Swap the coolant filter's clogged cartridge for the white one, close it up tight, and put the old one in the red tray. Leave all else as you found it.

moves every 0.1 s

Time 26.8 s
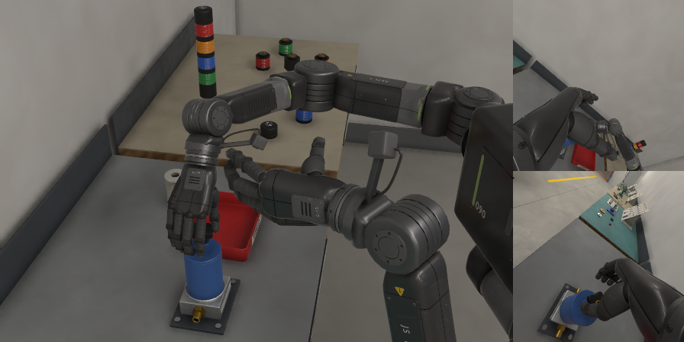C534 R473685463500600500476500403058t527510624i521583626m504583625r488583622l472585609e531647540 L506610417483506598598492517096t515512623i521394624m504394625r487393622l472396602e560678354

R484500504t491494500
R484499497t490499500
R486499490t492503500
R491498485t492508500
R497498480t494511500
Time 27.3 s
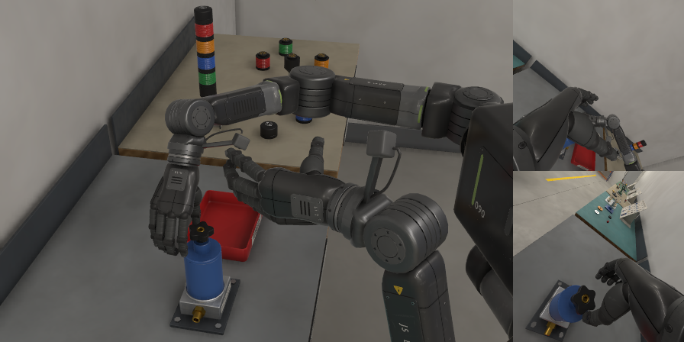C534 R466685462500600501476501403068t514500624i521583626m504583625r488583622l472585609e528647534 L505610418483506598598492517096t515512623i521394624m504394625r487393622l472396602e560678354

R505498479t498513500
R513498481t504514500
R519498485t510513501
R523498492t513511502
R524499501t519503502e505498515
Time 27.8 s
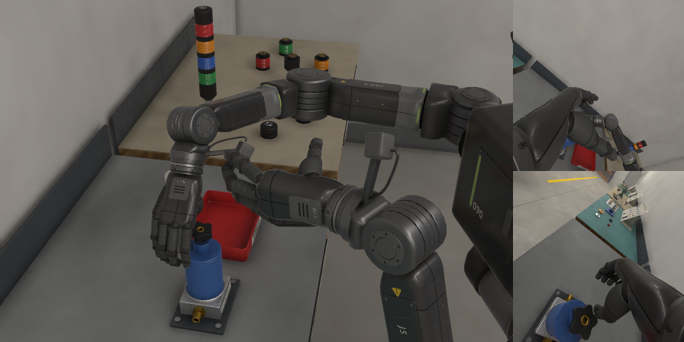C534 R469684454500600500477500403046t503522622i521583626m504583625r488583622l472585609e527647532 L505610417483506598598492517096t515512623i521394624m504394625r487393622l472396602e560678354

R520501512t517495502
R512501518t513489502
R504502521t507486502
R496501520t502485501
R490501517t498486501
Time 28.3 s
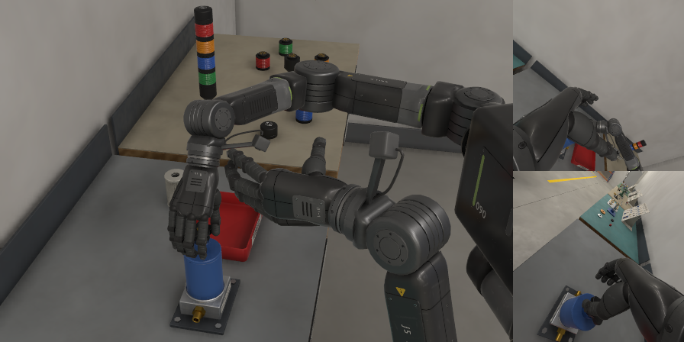C534 R475684461500600500476500403053t526515624i521583626m504583625r488583622l472585609e531647540 L506610417483506598598492517096t515512623i521394624m504394625r487393622l472396602e560678354

R489500513t494490500
Rt491494500
Rt490498500
Rt493501500
Rt494503500
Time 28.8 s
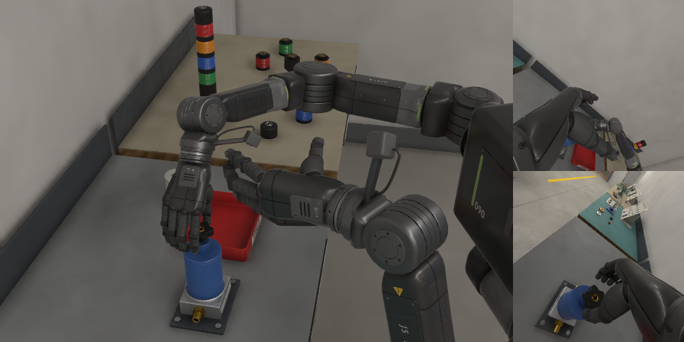C534 R471685464500600500476500403064t517504625i521583626m504583625r488583622l472585609e531647540 L505610417483506598598492517096t515512623i521394624m504394625r487393622l472396602e560678354

R501499500t495505500
Rt496506499
Rt497507499
Rt498507499
R499498499500501500500t498508500
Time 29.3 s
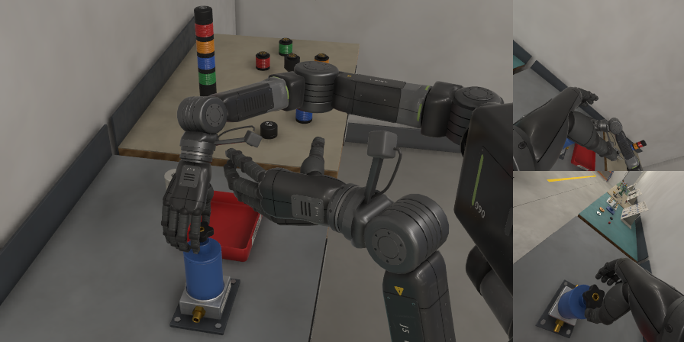C534 R471685465500600500476500403062t515506624i521583626m504583625r488583622l472585609e531647540 L505610417483506598598492517096t515512623i521394624m504394625r487393622l472396602e560678354

R491498498500508500500t498508500
R483498497500515501500t498509500
R480498493500519501500t498510500
R483498488500520500500t499511500e497491491
R489498484499520500500t502511500
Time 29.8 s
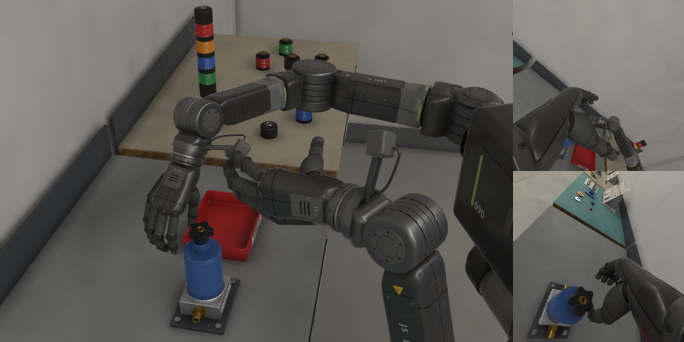C534 R463685463500600500451501413059t508509624i521583626m504583625r488583622l472585609e530645538 L505610418483506598598492517096t515512623i521394624m504394625r487393622l472396602e560678354

R496498483500520501500t505511500
R504498484500520501500t508509501
R510497487500521500500t510504501
R515498493499521500500t512499501
R517499501500521500500t512492502
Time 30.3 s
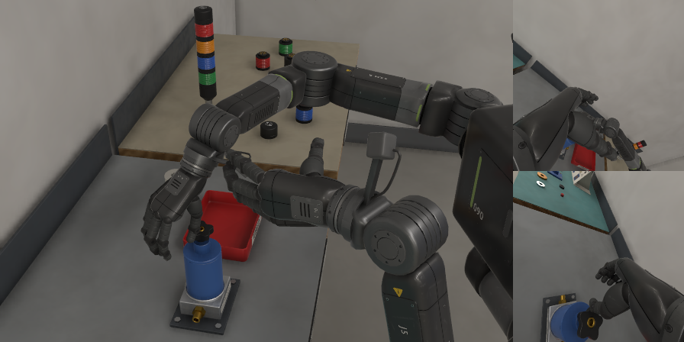C534 R465684457500600499424499435043t515525623i521583626m504583625r488583622l472585609e529640537 L505610417483506598598492517096t515512623i521394624m504394625r487393622l472396602e560678354

R516501510500521500500t508488501
R512501517500521500500t503485501e506490511
R506501523500521500500t498484501
R501500526501521500500t495486500
R495501525501520499500t494490500
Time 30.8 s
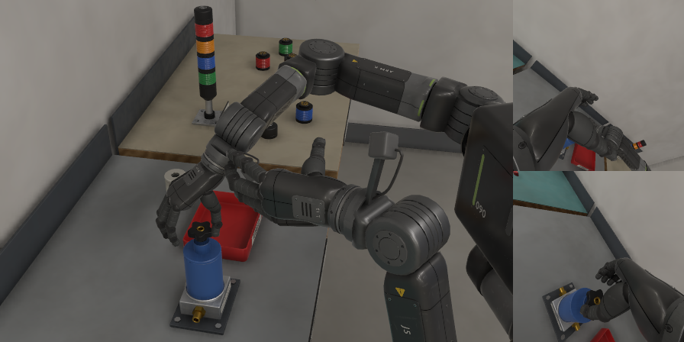C534 R469684464500600500407499462060t524508625i521583626m504583625r488583622l472585609e532636542 L506610417483506598598492517096t515512623i521394624m504394625r487393622l472396602e560678354

R490500523501520500500t493496500
R485499518500520500500t492501500
R483499512500520500500t492505500
R483499503500520500500t495508500
R485499498501519500500t499510500
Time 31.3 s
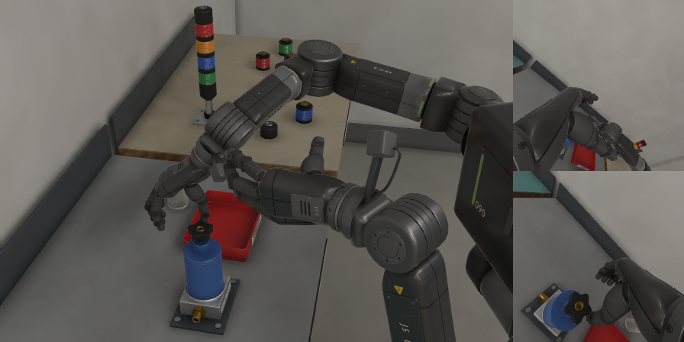C534 R461684473500600500400500499064t507504623i521583626m504583625r488583622l472585609e531636540 L505610418483506598598492517096t515512623i521394624m504394625r487393622l472396602e560678354

R484499501500512501500t504510501
R486500507500505501500t508508501e497499494
R503500515t507504501e505497510
R524498517t503500500
R538498509t501498500
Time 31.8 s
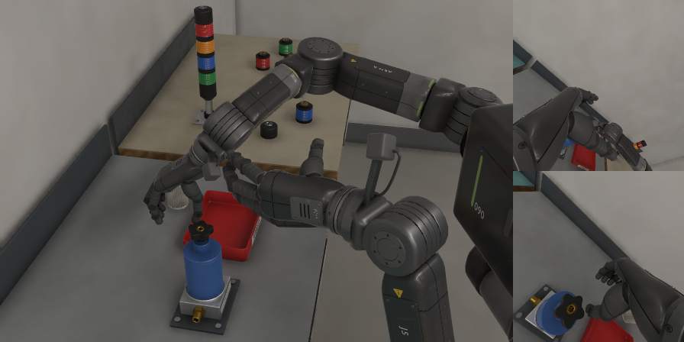C534 R460685477500600500400500507055t515513625i521583626m504583625r488583622l472585609e532635541 L505610417483506598598492517096t515512623i521394624m504394625r487393622l472396602e560678354

R539498494t500502500i500498500m500497500r500497500l500496500
R529499476t500505500i500496500m500495500r500495500l500494500
R516499466i500496500m500495500r500495500l500494500
R507499473t500504500i500495500m500495500r500495500l500494500
Rt500504500i500495500m500495500r500495500l500494500
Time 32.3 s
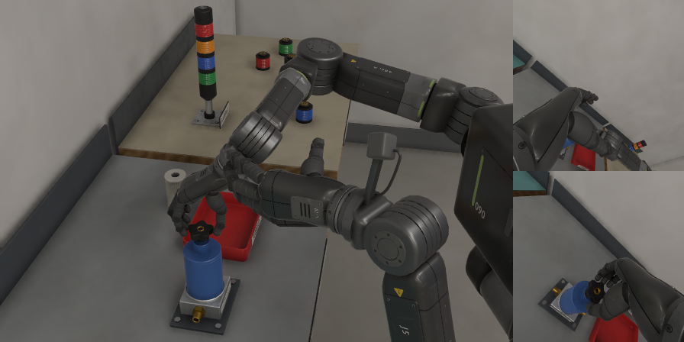C534 R472684467500600500400500507045t515517625i521577626m504577625r488577622l472577609e531634539 L505610417483506598598492517096t515512623i521394624m504394625r487393622l472396602e560678354

Rt500504500i500494500m500495500r500495500l500494500
Rt500499500i500494500m500495500r500495500l500494500
Rt500502500i500498500m501500500r500495500l500497500
Rt500507499i500496499m500500499
Rt500512498i499495498m500499499
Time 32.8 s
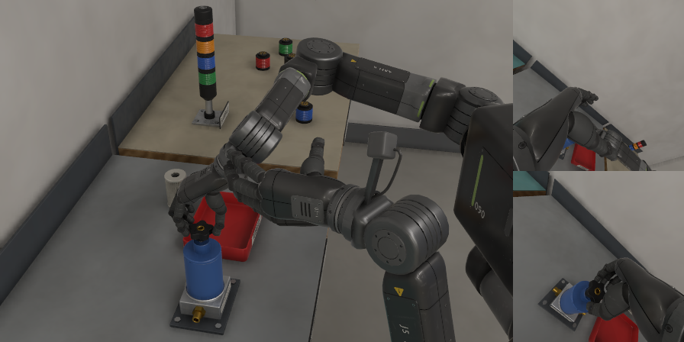C534 R472684468500600500400500506041t516518625i521574626m504575625r488570622l472571609e531634539 L505610417483506598598492517096t515512623i521394624m504394625r487393622l472396602e560678354

Rt500513497i499494498m500497499
Rt500510498r500499500l500499500
R501499500500493500500t500511498i500492499m500496499e502499504
R501498500500479500500r500499500
R501497501500467500500
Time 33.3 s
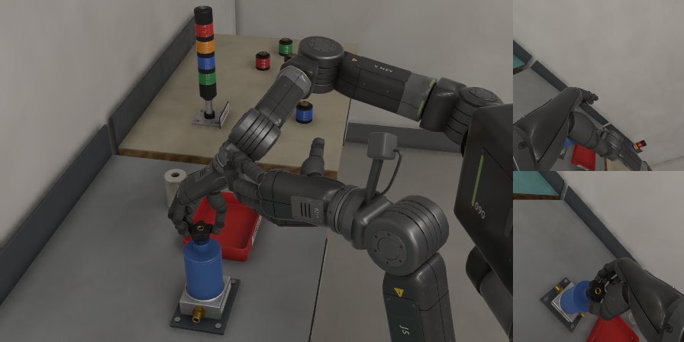C534 R472684467500600500401500489040t515520624i521574625m504575625r488569622l472570609e532634541 L505610417483506598598492517096t515512623i521394624m504394625r487393622l472396602e560678354

R502497502500462500500
R502497501500462500500e508506517
R501497501499463500500
R502496500499463500500
R502498501499462500500
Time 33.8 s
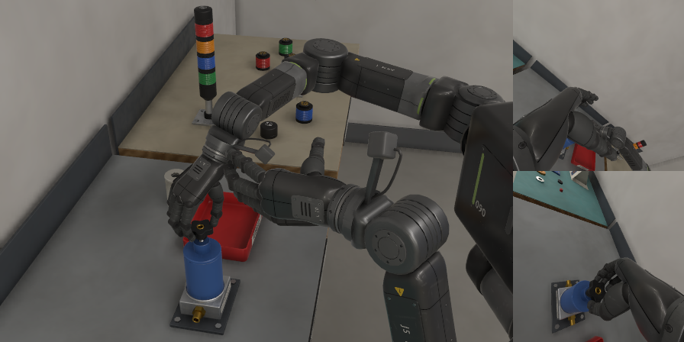C534 R473683468500600500428500431040t515520624i521574625m504575625r488568622l472570609e535638548 L505610417483506598598492517096t515512623i521394624m504394625r487393622l472396602e561678354

R501497500499469500500
R501498500499483500500
hold
hold
hold
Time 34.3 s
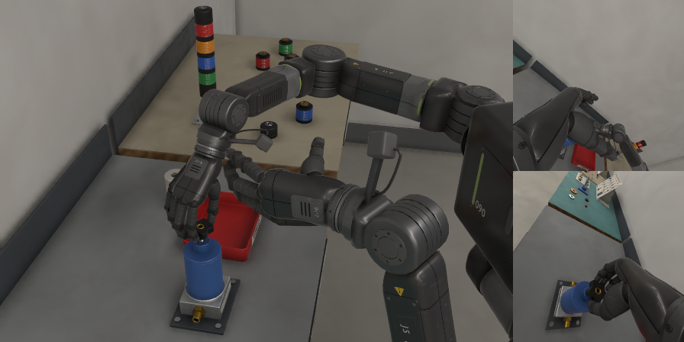C534 R473683468500600499444500417040t515520624i521574625m504575625r488568622l472570609e535641548 L505610417483506598598492517096t515512623i521394624m504394625r487393622l472396602e561678354

R501490500
R500482500
R498475502501501500500
R494478506501502500500
R485489514500503500500e500494499
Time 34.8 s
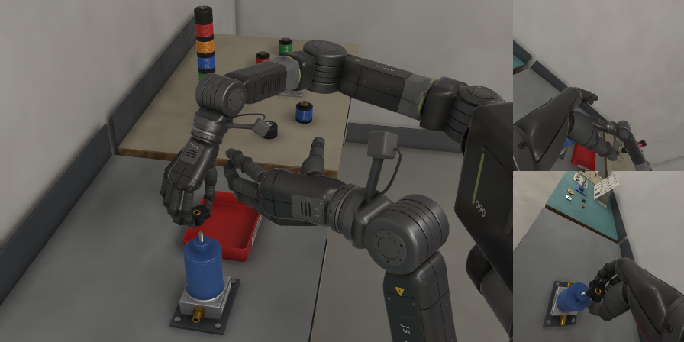C534 R471675469500600500443500418040t515520624i521574625m504575625r488568622l472570609e535638547 L506610417483506598598492517096t515512623i521394624m504394625r487393622l472396602e561678354

R476502521500505500500
R470518527500506500500
R467528529500506501500t502511499
R468538529500507501500
R471541526500507501500
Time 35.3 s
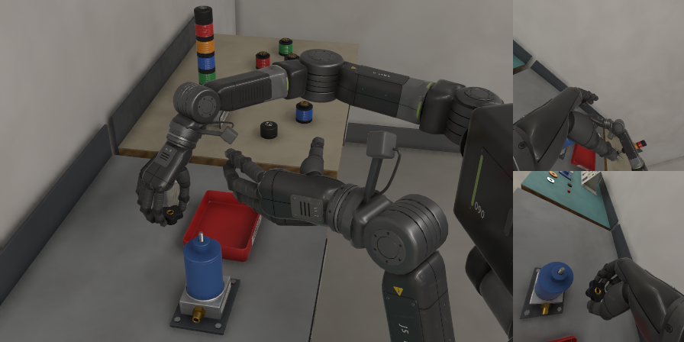C534 R455688483500600500434500425040t516520625i521574625m504575625r488568622l472570609e534643546 L505610417483506598598492517096t515512623i521394624m504394625r487393622l472396602e560678354

R474545522500507500500
R477548520500507500500e495520490
R481550516501507501500
R485549514501507501500
R491546509500506501500
